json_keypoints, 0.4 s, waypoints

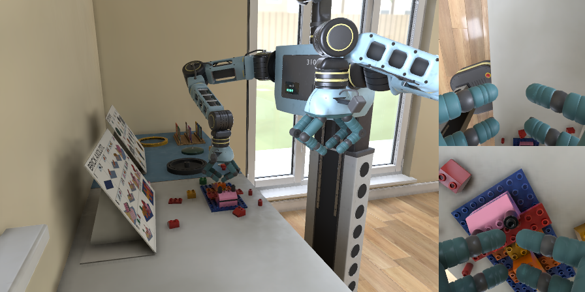R 340 -150 82, 0 1 -100, 63 -77 0, 8, tips 19 -12 110, 19 11 109, -19 12 109, -19 -11 109. L 423 339 318, 0 1 -100, 94 -34 0, 22, tips 19 19 109, 19 -19 109, -19 -19 109, -19 19 109. Base. Camera 941 733 511, -54 -80 -27, -83 56 -1
{"right": {"points": [339.4, -151.0, 202.5, 331.1, -139.6, 82.5, 348.5, -160.9, 82.4], "thumb": [18.6, -12.5, 109.6], "index": [18.6, 11.3, 109.1], "middle": [-18.6, 11.5, 109.0], "ring": [-18.6, -11.3, 109.2]}, "left": {"points": [422.5, 338.6, 437.7, 442.5, 332.2, 317.7, 402.8, 346.4, 317.7], "thumb": [18.5, 19.1, 109.2], "index": [18.6, -19.2, 109.1], "middle": [-18.6, -19.1, 108.9], "ring": [-18.6, 19.4, 109.3]}, "base": [0.0, 0.0, 0.000]}

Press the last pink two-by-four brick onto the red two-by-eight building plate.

{"right": {"points": [355.2, -201.7, 239.0, 333.0, -154.6, 119.1, 372.2, -250.7, 119.0], "thumb": [18.6, -51.2, 131.1], "index": [18.6, 49.1, 130.8], "middle": [-18.6, 48.6, 130.6], "ring": [-18.6, -48.5, 130.9]}, "left": {"points": [422.3, 338.8, 437.6, 442.4, 332.4, 317.6, 402.6, 346.7, 317.6], "thumb": [18.5, 18.8, 109.1], "index": [18.6, -19.5, 109.2], "middle": [-18.6, -19.4, 109.1], "ring": [-18.6, 19.4, 109.4]}, "base": [-0.2, 0.1, 0.000]}
